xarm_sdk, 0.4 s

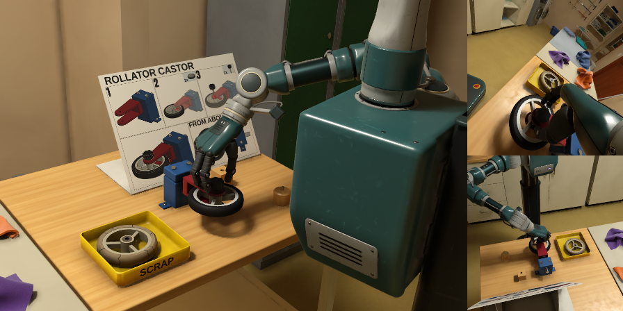R 478 -186 936, -2 1 -100, 20 98 0, 47, tips 15 16 124, 24 77 126, 6 78 125, -10 40 66, -21 40 60. Base. Camera -225 675 1538, 55 -71 -44, -78 -63 5
arm.set_servo_cartesian([477.8, -186.0, 936.3, 179.8, -1.3, 168.5])
arm.set_gripper_position(417)
arm.move_thumb(14.6, 15.7, 124.3)
arm.move_index(23.7, 77.4, 125.8)
arm.move_middle(6.4, 78.0, 125.3)
arm.move_ring(-9.7, 40.4, 66.2)
arm.move_little(-20.9, 39.5, 59.5)
base.move(0.0, 0.0, 0.0)

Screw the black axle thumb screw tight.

arm.set_servo_cartesian([477.6, -184.7, 935.7, 179.0, -0.5, 217.2])
arm.set_gripper_position(419)
arm.move_thumb(14.4, 15.5, 124.3)
arm.move_index(23.7, 77.6, 125.8)
arm.move_middle(6.4, 78.2, 125.1)
arm.move_ring(-9.7, 40.4, 65.5)
arm.move_little(-20.7, 39.5, 59.6)
base.move(-0.1, 0.0, 0.0)
